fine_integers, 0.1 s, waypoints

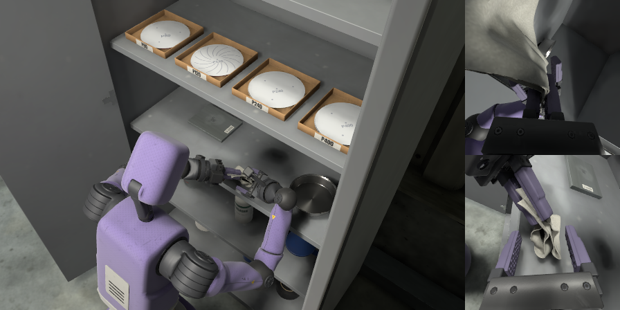R 446 -40 57, 17 90 -39, 87 5 49, 57. L 434 -12 71, 69 -64 -34, 47 3 88, 6. Camera -225 -531 1110, 51 42 -75, 63 -78 0
44633,-3981,5710,-12995,-19087,-14012,5676,43447,-1164,7105,16105,10620,3155,553

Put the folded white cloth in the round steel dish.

44816,-2303,4910,-13007,-19094,-14020,5676,43484,-1239,7019,16174,10611,3236,740
